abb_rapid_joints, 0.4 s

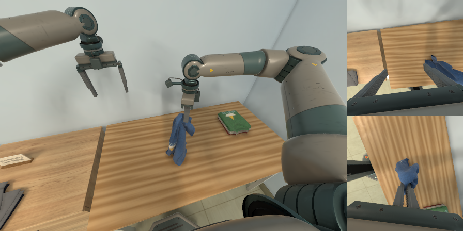R joints 104 46 -98 121 -81 87 -168, 513 -209 372, 1 0 -100, 88 -47 0, 8. L joints 109 22 -94 77 106 -97 55, 681 115 491, 0 0 -100, 0 -100 0, 128. Torso joints 855. Base. Head -17 43. Camera 136 -26 785, 69 -22 -69, -30 -95 0
T_ROB_R: MoveAbsJ [104.2,45.9,-97.8,121.1,-80.8,86.7,-167.6], vmax, fine, tool0;
T_ROB_R: g_MoveTo 8.1;
T_ROB_L: MoveAbsJ [108.9,22.1,-93.7,76.7,106.1,-97.3,55.1], vmax, fine, tool0;
T_ROB_L: g_MoveTo 128.0;
Set_torso [854.9];
Set_base [0.0,0.0,0.0];
Set_head [-17.3,43.1];

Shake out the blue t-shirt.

T_ROB_R: MoveAbsJ [108.6,43.4,-94.8,118.5,-74.7,90.4,-161.8], vmax, fine, tool0;
T_ROB_R: g_MoveTo 5.6;
T_ROB_L: MoveAbsJ [108.9,22.2,-93.7,76.7,106.1,-97.3,55.1], vmax, fine, tool0;
